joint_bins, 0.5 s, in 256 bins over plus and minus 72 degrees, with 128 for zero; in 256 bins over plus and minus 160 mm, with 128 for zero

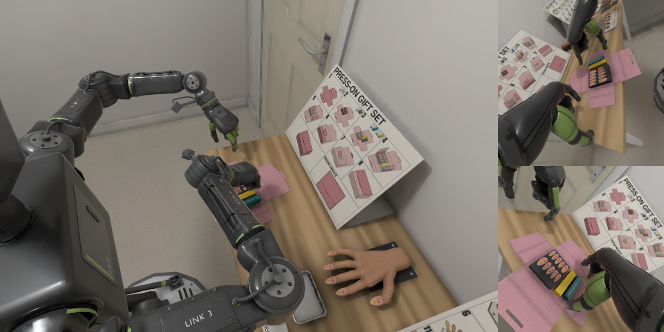R joints 83 7 -90 104 41 -87 79, 456 92 864, 11 -6 -99, 95 30 9, 54, tips 15 -1 124, 15 93 127, 6 43 74, -10 40 66, -21 39 59. L joints 66 68 -66 96 111 -62 -48, 477 285 864, 4 -8 -100, -40 91 -9, 45, tips 16 -5 122, 15 -86 122, 6 -44 74, -10 -40 66, -22 -39 59. Torso joints 330. Base. Camera 265 -346 1548, 27 58 -77, 90 -44 -2

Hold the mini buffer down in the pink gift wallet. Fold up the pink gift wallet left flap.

134 139 114 139 117 164 88 129 128 134 122 128 132 128 128 128 128 128 128 128 128 128 128 127 119 128 120 132 119 110 52 129 116 118 129 138 123 128 128 128 128 128 128 128 128 128 128 128 128 128
